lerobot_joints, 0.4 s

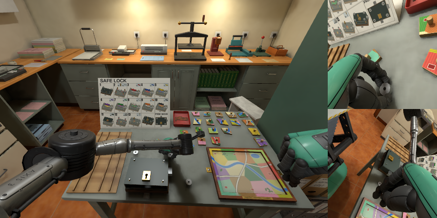R joints 7 55 18 129 105 -105 -48, 296 -260 1082, 0 0 -100, -2 100 0, 0, tips 15 59 118, 24 48 125, 5 40 120, -10 42 60, -21 41 54. L joints 67 11 -97 74 33 -87 115, 517 26 816, 0 0 -100, -76 -65 0, 18, tips 15 -29 124, 24 -62 125, 6 -63 125, -10 -40 65, -21 -39 59. Torso joints 325. Base. Head 6 34. Camera 111 10 1396, 80 9 -60, 11 -99 -1
{"right_j1.pos": 6.5, "right_j2.pos": 54.9, "right_j3.pos": 17.5, "right_j4.pos": 128.7, "right_j5.pos": 105.0, "right_j6.pos": -105.2, "right_j7.pos": -48.1, "right_grip.pos": 0, "right_thumb_x.pos": 14.7, "right_thumb_y.pos": 59.3, "right_thumb_z.pos": 117.8, "right_index_x.pos": 24.0, "right_index_y.pos": 47.6, "right_index_z.pos": 124.7, "right_middle_x.pos": 5.1, "right_middle_y.pos": 39.6, "right_middle_z.pos": 119.8, "right_ring_x.pos": -9.8, "right_ring_y.pos": 41.5, "right_ring_z.pos": 59.9, "right_little_x.pos": -20.9, "right_little_y.pos": 41.0, "right_little_z.pos": 53.9, "left_j1.pos": 67.2, "left_j2.pos": 11.1, "left_j3.pos": -96.6, "left_j4.pos": 74.5, "left_j5.pos": 32.8, "left_j6.pos": -86.9, "left_j7.pos": 114.8, "left_grip.pos": 19, "left_thumb_x.pos": 14.6, "left_thumb_y.pos": -29.3, "left_thumb_z.pos": 123.9, "left_index_x.pos": 24.0, "left_index_y.pos": -62.2, "left_index_z.pos": 125.4, "left_middle_x.pos": 6.2, "left_middle_y.pos": -62.9, "left_middle_z.pos": 124.8, "left_ring_x.pos": -9.9, "left_ring_y.pos": -40.2, "left_ring_z.pos": 65.0, "left_little_x.pos": -21.1, "left_little_y.pos": -39.2, "left_little_z.pos": 58.9, "t1.pos": 325.2, "forward.pos": 0.0, "left.pos": 0.0, "turn_left.pos": 0.0, "pan.pos": 6.3, "tilt.pos": 33.9}

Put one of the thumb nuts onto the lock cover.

{"right_j1.pos": 6.5, "right_j2.pos": 54.9, "right_j3.pos": 17.6, "right_j4.pos": 128.7, "right_j5.pos": 105.0, "right_j6.pos": -105.2, "right_j7.pos": -48.1, "right_grip.pos": 0, "right_thumb_x.pos": 15.9, "right_thumb_y.pos": 54.9, "right_thumb_z.pos": 119.9, "right_index_x.pos": 22.0, "right_index_y.pos": 43.5, "right_index_z.pos": 122.9, "right_middle_x.pos": 6.0, "right_middle_y.pos": 44.7, "right_middle_z.pos": 122.9, "right_ring_x.pos": -9.9, "right_ring_y.pos": 41.5, "right_ring_z.pos": 60.0, "right_little_x.pos": -21.1, "right_little_y.pos": 41.0, "right_little_z.pos": 53.5, "left_j1.pos": 67.7, "left_j2.pos": 11.5, "left_j3.pos": -96.1, "left_j4.pos": 75.6, "left_j5.pos": 33.1, "left_j6.pos": -87.8, "left_j7.pos": 114.6, "left_grip.pos": 3, "left_thumb_x.pos": 15.5, "left_thumb_y.pos": -37.3, "left_thumb_z.pos": 123.0, "left_index_x.pos": 23.0, "left_index_y.pos": -57.2, "left_index_z.pos": 124.4, "left_middle_x.pos": 6.2, "left_middle_y.pos": -59.9, "left_middle_z.pos": 123.8, "left_ring_x.pos": -9.9, "left_ring_y.pos": -40.1, "left_ring_z.pos": 60.6, "left_little_x.pos": -21.1, "left_little_y.pos": -39.3, "left_little_z.pos": 55.0, "t1.pos": 325.2, "forward.pos": -0.1, "left.pos": 0.0, "turn_left.pos": 0.0, "pan.pos": 6.3, "tilt.pos": 33.9}
